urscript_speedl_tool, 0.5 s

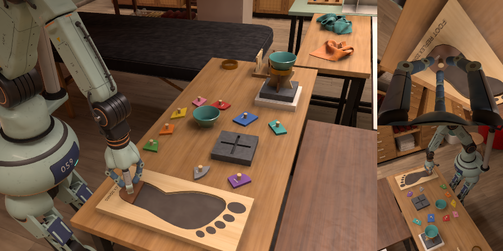R -218 673 671, 0 100 -2, 98 -1 -22, 28, tips 0 -22 147, 19 11 147, -20 11 146. Base. Camera 1570, -4 58 81, 100 7 0

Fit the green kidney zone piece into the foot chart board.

speedl(in_tool([0.000, 0.000, -0.029, 0.00, 0.00, 0.00]), a=5)
rq_move(204)
set_thumb([0.000, 0.000, 0.000])
set_index([0.000, 0.000, 0.000])
set_middle([0.000, 0.000, 0.000])
set_base([0.000, 0.000, 0.000])
